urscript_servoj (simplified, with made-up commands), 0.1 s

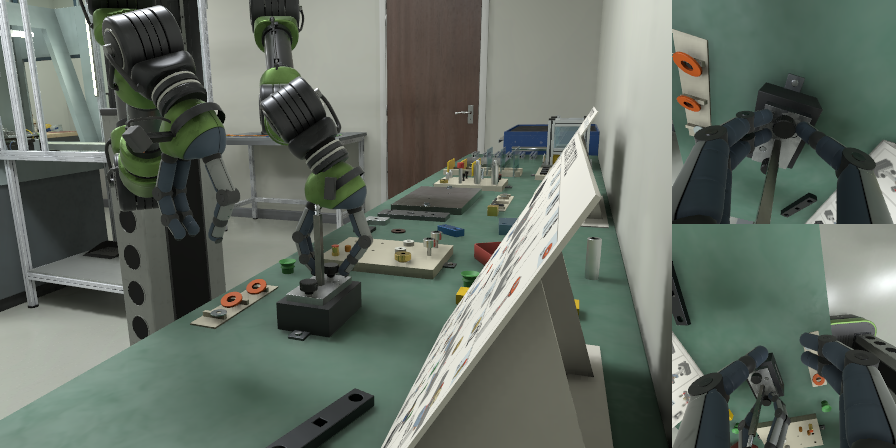R joints 33 16 117 21 -97 156, 503 -452 162, 0 0 -100, -100 -1 0, 35, tips 0 -26 145, 12 26 147, -12 26 147. L joints -48 45 52 -32 -79 -107, 565 -261 70, -3 -13 -99, 93 36 -7, 25, tips 0 22 145, 12 -21 146, -12 -20 146. Torso joints 648. Base. Camera 1011 -900 313, -55 81 -23, 83 56 -3
right: servoj([0.5799, 0.2845, 2.0367, 0.3655, -1.6973, 2.7191])
right: rq_move(184)
right: set_thumb([0.000, -0.026, 0.145])
right: set_index([0.012, 0.026, 0.147])
right: set_middle([-0.012, 0.026, 0.147])
left: servoj([-0.8461, 0.7890, 0.9055, -0.5585, -1.3872, -1.8673])
left: rq_move(204)
left: set_thumb([0.000, 0.022, 0.145])
left: set_index([0.012, -0.021, 0.146])
left: set_middle([-0.012, -0.020, 0.146])
set_torso([0.648])
set_base([0.000, 0.000, 0.0000])

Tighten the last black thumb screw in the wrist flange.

right: servoj([0.5790, 0.2844, 2.0378, 0.3650, -1.6979, 2.7199])
right: set_index([0.012, 0.025, 0.147])
left: servoj([-0.8681, 0.8780, 0.7385, -0.6510, -1.5543, -1.4877])
left: rq_move(220)
left: set_thumb([0.000, 0.018, 0.146])
left: set_index([0.012, -0.016, 0.146])
left: set_middle([-0.012, -0.017, 0.147])
